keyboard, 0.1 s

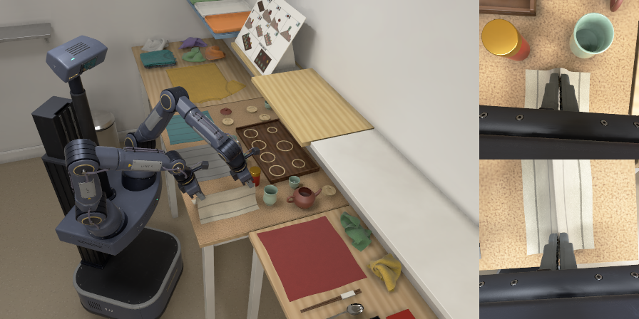R -113 1105 1055, 40 91 14, 35 0 -94, 2. L 80 1103 1128, 40 91 15, 34 0 -94, 2. Base. Camera 1993, 2 65 76, 100 -3 0

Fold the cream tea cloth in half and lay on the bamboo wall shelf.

R> r8 x2 L> r9 x2
